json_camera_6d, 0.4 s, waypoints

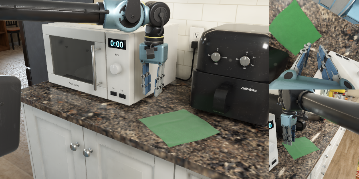R 63 -5 913, -1 93 36, -91 -15 39, 30. Camera 434, 0 -93 -36
{"arm": {"position": [0.063, -0.005, 0.913], "rotation": [-0.417, 0.322, -0.850, -0.909, -0.154, 0.387], "gripper": 0.030}}

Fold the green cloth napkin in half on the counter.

{"arm": {"position": [0.105, 0.043, 0.946], "rotation": [-0.809, 0.206, -0.551, -0.588, -0.294, 0.754], "gripper": 0.030}}
